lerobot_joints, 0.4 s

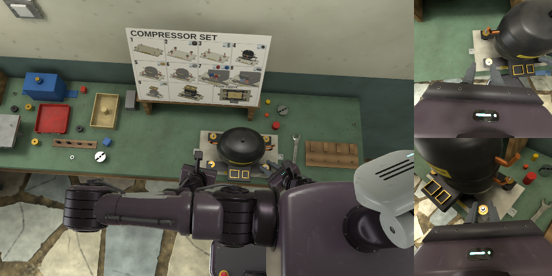R joints 38 24 -118 95 32 -40 -128, 322 76 57, 55 50 -67, 68 -73 1, 21. L joints 21 90 -98 127 24 -29 -113, 292 305 130, 56 -10 -82, -17 -98 0, 32. Torso joints 940. Base. Camera -15 275 1339, 32 2 -95, 5 -100 0
{"right_j1.pos": 37.9, "right_j2.pos": 24.3, "right_j3.pos": -118.4, "right_j4.pos": 95.5, "right_j5.pos": 32.2, "right_j6.pos": -40.0, "right_j7.pos": -127.6, "right_grip.pos": 19, "left_j1.pos": 21.2, "left_j2.pos": 89.6, "left_j3.pos": -98.0, "left_j4.pos": 127.2, "left_j5.pos": 24.4, "left_j6.pos": -29.0, "left_j7.pos": -112.7, "left_grip.pos": 29, "t1.pos": 939.9, "forward.pos": 0.0, "left.pos": 0.0, "turn_left.pos": 0.0}

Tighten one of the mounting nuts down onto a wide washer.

{"right_j1.pos": 45.5, "right_j2.pos": 28.4, "right_j3.pos": -119.2, "right_j4.pos": 96.7, "right_j5.pos": 16.8, "right_j6.pos": -26.5, "right_j7.pos": -126.4, "right_grip.pos": 19, "left_j1.pos": 21.2, "left_j2.pos": 89.6, "left_j3.pos": -98.0, "left_j4.pos": 127.2, "left_j5.pos": 24.4, "left_j6.pos": -29.0, "left_j7.pos": -112.7, "left_grip.pos": 29, "t1.pos": 939.9, "forward.pos": -0.1, "left.pos": 0.1, "turn_left.pos": 0.0}
